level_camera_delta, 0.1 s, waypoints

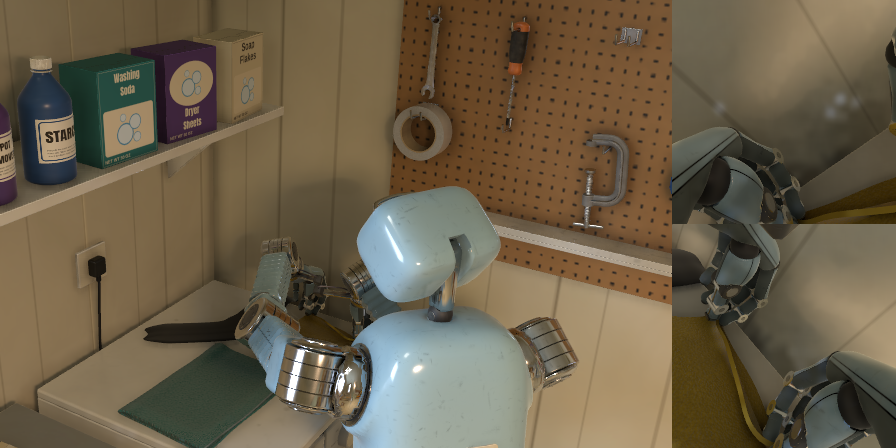R 100 955 1633, -4 98 -17, 21 18 96, 0, tips 15 77 127, 26 93 127, 6 94 128, -11 92 123, -28 94 106. L -14 953 1748, -4 100 -9, -40 -10 -91, 0, tips 14 -82 125, 25 -92 127, 7 -97 129, -11 -92 123, -28 -94 107. Camera 1836, 2 39 92, 100 -5 0

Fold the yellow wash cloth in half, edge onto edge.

R501499501500500500508t501495501i500512501m501513500r500511501l500516501 L500501501500500500508t502509502i501486501m500489499r500489501l499488502
